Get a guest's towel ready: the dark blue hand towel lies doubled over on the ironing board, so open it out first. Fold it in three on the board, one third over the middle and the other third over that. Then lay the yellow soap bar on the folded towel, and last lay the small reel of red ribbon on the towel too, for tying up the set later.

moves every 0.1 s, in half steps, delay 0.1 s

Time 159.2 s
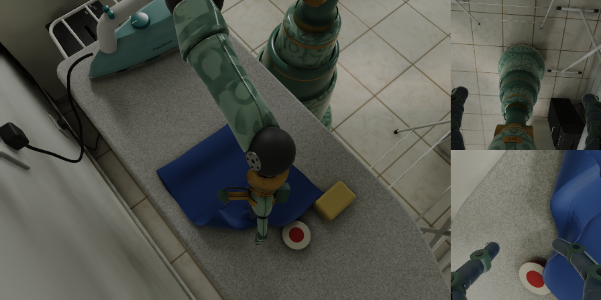C569 R514646270495589455488544589040t500474596i500525597e490595346 L618598354500600500422500437083t500550596i500451597e653578401

Rt500501500i500499500
R504500509498510497500t500504500i500494499
R512502518496524493500t500509499i500487498
R516502525495532492500t500503500i500495499
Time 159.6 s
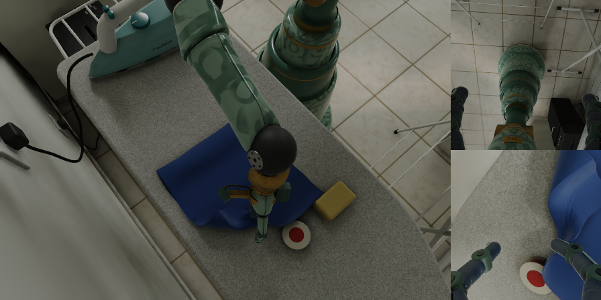C569 R515646272493589455497545589031t500478596i500520596e490594347 L618598354500600500422500437083t500550596i500451597e653578401

R518504527495534492500t500498500i500503500
R515512523495532492500
R513522520496526493500
R509528513498516497500t500499500
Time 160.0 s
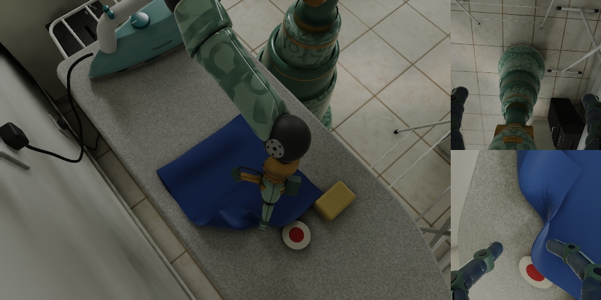C569 R519650276488588453520548585035t500476596i500522596e490594347 L618598354500600500422500437083t500550596i500451597e653578401

R502532506
R499526503500502500500
hold
hold
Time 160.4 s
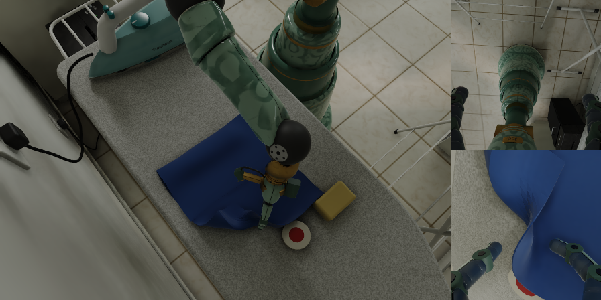C569 R519655277487588454523548585036t500476596i500523596e491596346 L618598354500600500422500437083t500550596i500451597e653578401

R501498502502500499500
R499498498511500495500
R498500497522500493500
R498502497528500491500
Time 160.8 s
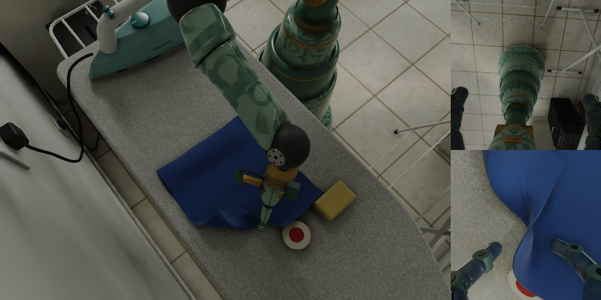C569 R519655276489592461525540588036t500476596i500523596e492598345 L618598354500600500422500437083t500550596i500451597e653578401

R499502498528500491500
R497502499528500491500
R497502499528500491500
R499506498528500491500
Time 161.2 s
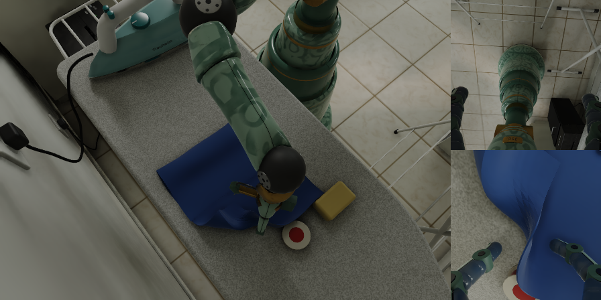C569 R518656275495598482526518595036t500476596i500523596e497604341 L618598354500600500422500437083t500550596i500451597e653578401

R499508498526500492500
R499506503516500495500
R501500504
hold
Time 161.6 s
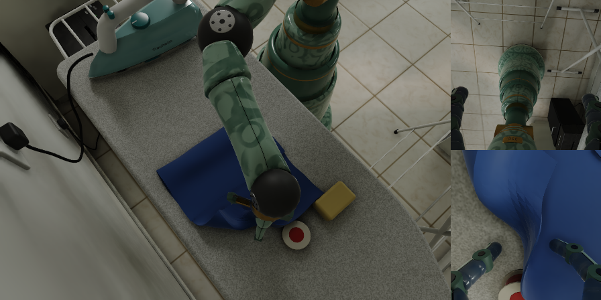C569 R518658275500600495527505596036t500476596i500523596e501608338 L618598354500600500422500437083t500550596i500451597e653578401

hold
Rt500505500i500495500
hold
hold
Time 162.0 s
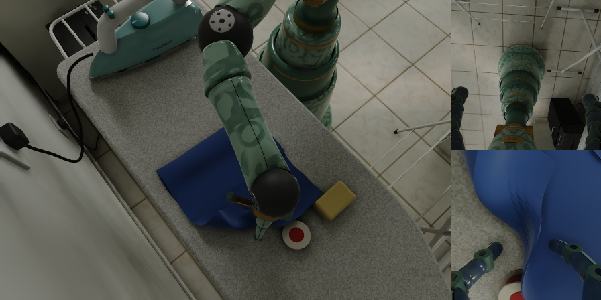C569 R518658275499600495527505596030t500479596i500520596e501608338 L618598354500600500422500437083t500550596i500451597e653578401

Rt500505500i500496500
Rt500505500i500496500
Ri500496500
Rt500505500i500496500
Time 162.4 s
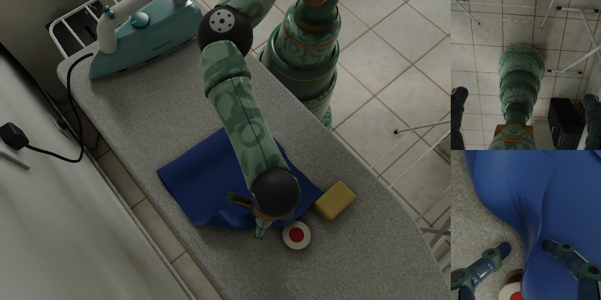C569 R518658275499600495527505596020t500485596i500516596e501608338 L618598354500600500422500437083t500550596i500451597e653578401

Rt500505500i500496500
Ri500496500
Rt500505500i500496500
Rt500504500i500496500
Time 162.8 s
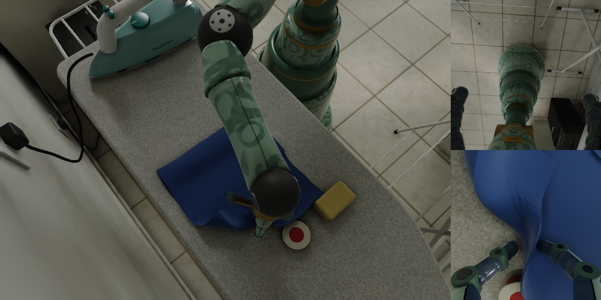C569 R518658275499600495527505596010t500490596i500511596e501608338 L618598354500600500422500437083t500550596i500451597e653578401

Rt500505500i500496500
Rt500505500i500496500
Rt500505500i500496500
Rt500505500i500496500
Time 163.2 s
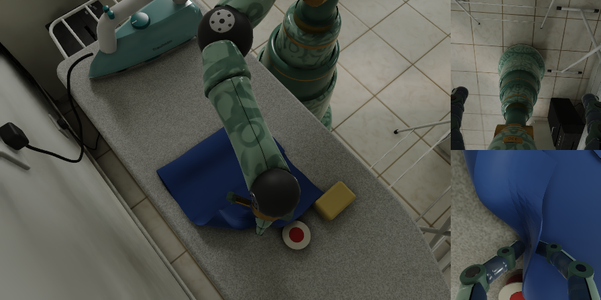C569 R518658275499600495527505596001t500496596i500508597e501608338 L618598354500600500422500437083t500550596i500451597e653578401

Rt500505500i500495500
Rt500506500i500494500
Rt500506499i500493499
Ri500491498
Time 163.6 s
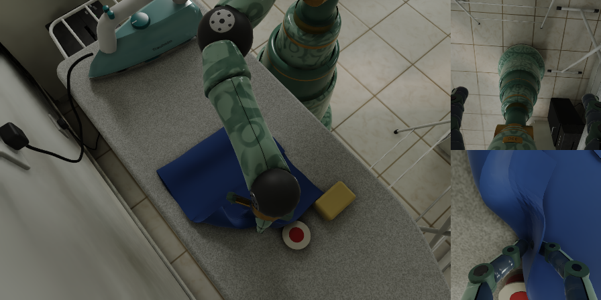C569 R518658275499600495527505596001t500497599i500508599e501608338 L618598354500600500422500437083t500550596i500451597e653578401

Rt500509496i500489495
Rt500515492i500479489
Rt500521487i500472482
Rt500521486i500471481
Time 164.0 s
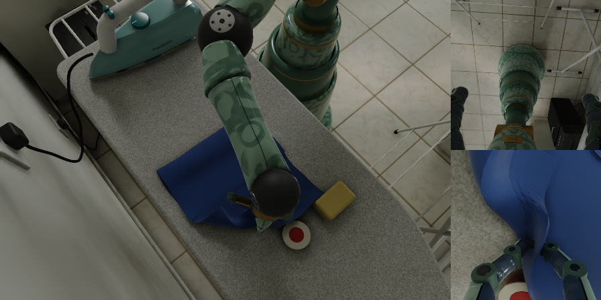C569 R518658275499600495527505596000t500498598i500507598e501608338 L618598354500600500422500437083t500550596i500451597e653578401

hold
hold
hold
hold
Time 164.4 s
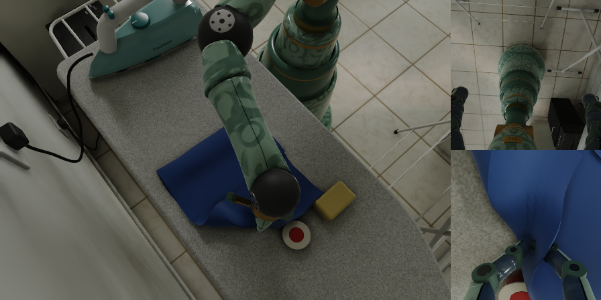C569 R518658275499600495527505596000t500499598i500507598e501608338 L618598354500600500422500437083t500550596i500451597e653578401

hold
hold
hold
R499496498503486505500
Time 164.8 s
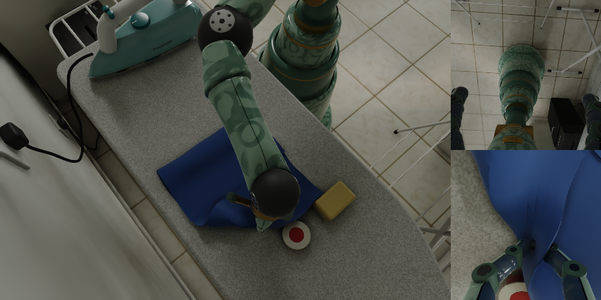C569 R518658275499600495527505596000t500499598i500507598e501608338 L618598354500600500422500437083t500550596i500451597e653578401

R498492494505472508500
R499492491504468509500
R499492491504468509500
R497492492505468511500
